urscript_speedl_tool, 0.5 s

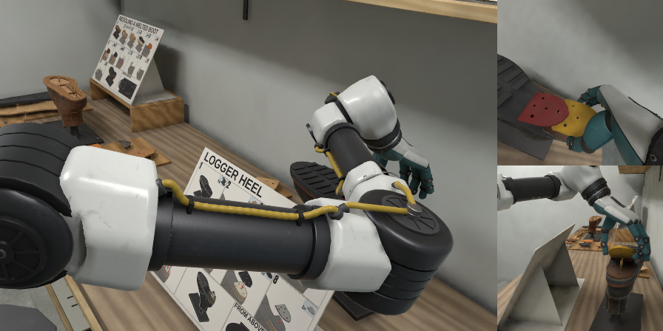R 280 412 737, 1 100 -1, 88 0 48, 62, tips 13 8 124, 23 89 126, 3 81 125, -13 107 121, -28 104 102. Base. Camera 658, 2 44 90, 100 -4 0

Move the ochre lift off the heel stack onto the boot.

speedl(in_tool([-0.020, -0.001, -0.011, 0.00, -0.11, 0.00]), a=5)
rq_move(131)
set_thumb([0.000, 0.000, 0.000])
set_index([0.000, 0.000, 0.000])
set_middle([0.000, 0.000, 0.000])
set_ring([0.000, 0.000, 0.000])
set_little([0.000, 0.000, 0.000])
set_base([0.000, 0.000, 0.000])
